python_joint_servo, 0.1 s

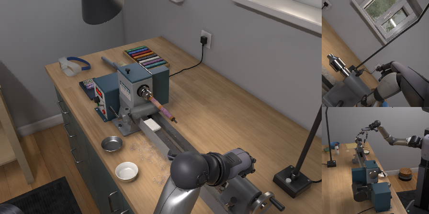R joints 147 112 87 97 51 83 -167, 312 -635 287, 29 -29 -91, 64 -65 41, 60, tips 13 -11 103, 13 88 104, 5 37 62, -9 34 55. Torso joints 774. Camera -163 -558 817, 78 18 -60, 22 -98 0
arm.servo_j([2.571, 1.953, 1.520, 1.699, 0.892, 1.449, -2.913])
arm.gripper.move(0.060)
arm.move_thumb(0.013, -0.011, 0.103)
arm.move_index(0.013, 0.088, 0.104)
arm.move_middle(0.005, 0.037, 0.062)
arm.move_ring(-0.009, 0.034, 0.055)
torso.move(0.774)

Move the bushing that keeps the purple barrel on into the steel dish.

arm.servo_j([2.567, 1.947, 1.506, 1.722, 0.887, 1.453, -2.880])
arm.gripper.move(0.059)
arm.move_thumb(0.013, -0.009, 0.104)
arm.move_index(0.013, 0.087, 0.105)
arm.move_middle(0.005, 0.036, 0.062)
